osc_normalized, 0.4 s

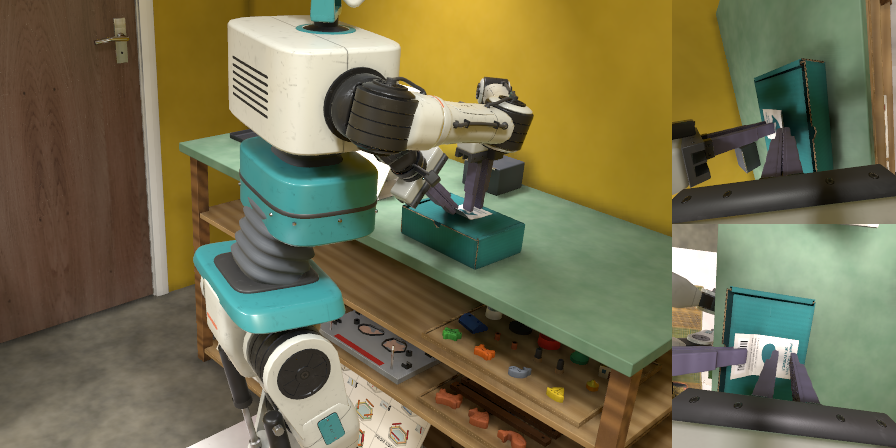R 505 110 87, -2 7 -100, 97 23 -1, 21. L 430 93 97, 73 16 -67, -65 -15 -74, 0. Base. Camera -497 -1182 722, 42 82 -40, 90 -44 4

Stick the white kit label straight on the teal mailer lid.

[0.002, -0.002, -0.058, 0.004, -0.001, -0.002, 0.71, 0.000, 0.000, 0.000, 0.000, 0.000, 0.000, 0.79, 0.000, 0.000, 0.000]
